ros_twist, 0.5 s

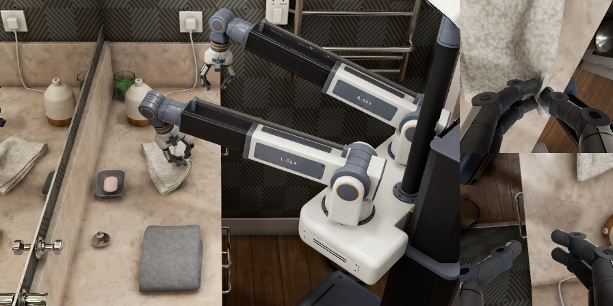R 692 54 193, 8 3 -100, 70 71 8, 34, tips 0 -26 146, 12 25 147, -12 25 147. L 570 322 93, -13 -32 -94, -35 -87 35, 0, tips 0 12 146, 12 -4 146, -12 -4 146. Camera -540 1280 1308, 53 -56 -63, -72 -70 1

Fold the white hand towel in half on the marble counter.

right_twist: {linear: {x: 0.000, y: 0.000, z: 0.000}, angular: {x: 0.00, y: 0.00, z: 0.00}}
right_gripper: {position: 0.034}
right_thumb: {thumb_x: 0.000, thumb_y: 0.000, thumb_z: 0.000}
right_index: {index_x: 0.000, index_y: 0.000, index_z: 0.000}
right_middle: {middle_x: 0.000, middle_y: 0.000, middle_z: 0.000}
left_twist: {linear: {x: 0.006, y: 0.011, z: 0.002}, angular: {x: -0.25, y: 0.10, z: 0.00}}
left_gripper: {position: 0.000}
left_thumb: {thumb_x: 0.000, thumb_y: 0.000, thumb_z: 0.000}
left_index: {index_x: 0.000, index_y: 0.000, index_z: 0.000}
left_middle: {middle_x: 0.000, middle_y: 0.000, middle_z: 0.000}
